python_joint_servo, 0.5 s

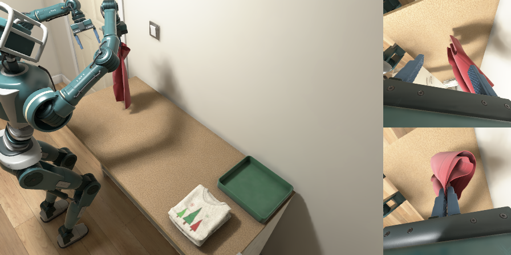R joints 122 9 -89 59 -70 106 -23, 511 -37 381, 12 0 -99, 97 -23 11, 4. L joints 112 51 -87 90 -54 87 104, 469 179 323, 3 -52 -86, 85 -43 29, 90. Torso joints 337. Base. Camera -229 -1213 1097, 56 48 -67, 70 -71 9
right.servo_j([2.129, 0.149, -1.560, 1.026, -1.224, 1.853, -0.410])
right.gripper.move(0.004)
left.servo_j([1.963, 0.896, -1.520, 1.575, -0.937, 1.524, 1.822])
left.gripper.move(0.090)
torso.move(0.337)
base.move(0.000, 0.000, 0.000)

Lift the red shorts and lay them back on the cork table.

right.servo_j([2.124, 0.138, -1.549, 1.022, -1.243, 1.849, -0.533])
right.gripper.move(0.000)
left.servo_j([1.989, 0.842, -1.532, 1.470, -0.917, 1.495, 2.037])
